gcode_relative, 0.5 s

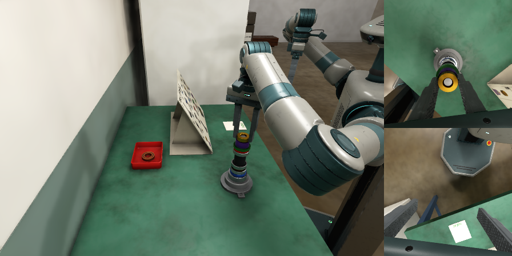R 338 -155 273, 0 0 -100, 0 100 0, 128. L 432 354 214, 0 0 -100, 100 -8 0, 41. Base. Camera 321 998 616, 36 -78 -51, -90 -43 1

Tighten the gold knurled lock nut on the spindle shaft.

T2 G91 G1 X-0.5 Y-0.2 Z-0.4 A0.0 B0.4 C-58.8 S1.2
